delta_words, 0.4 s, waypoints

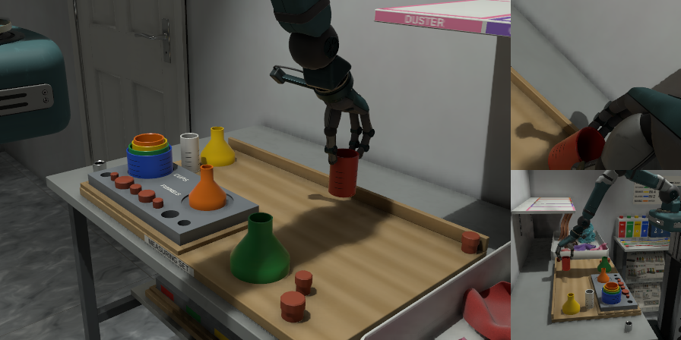R 164 340 950, 0 100 0, 74 0 67, 44, tips 15 15 124, 21 73 125, 4 74 125. Base. Camera 477, 0 37 93, 100 -1 0

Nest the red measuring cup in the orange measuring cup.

R left 136 up 67 away 33 ccw 12 close 15t501515498i500492498m500493498 B500500500
